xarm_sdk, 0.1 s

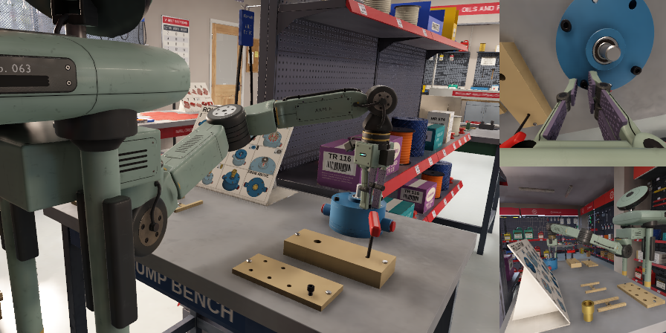R 753 -245 98, 0 0 -100, 96 -28 0, 18. Base. Camera -161 -561 399, 78 58 -24, 61 -79 3
arm.set_servo_cartesian([752.7, -245.2, 97.8, 180.0, -0.2, 73.9])
arm.set_gripper_position(125)
base.move(0.0, 0.0, 0.0)

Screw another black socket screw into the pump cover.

arm.set_servo_cartesian([753.5, -245.8, 97.8, 179.6, 0.1, 99.4])
